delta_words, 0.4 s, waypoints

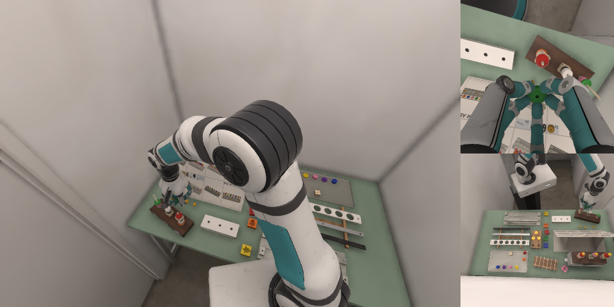R -204 674 401, 1 100 0, -54 1 84, 23, tips 0 -20 146, 19 -6 146, 12 16 147, -12 16 146, -19 -6 146. Base. Camera 877, 0 72 70, 100 0 0

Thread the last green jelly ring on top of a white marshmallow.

R left 75 away 9 cw 4 tipleft 1 close 15t500511495i487505493m489488492r510487491l513506492 B500500500
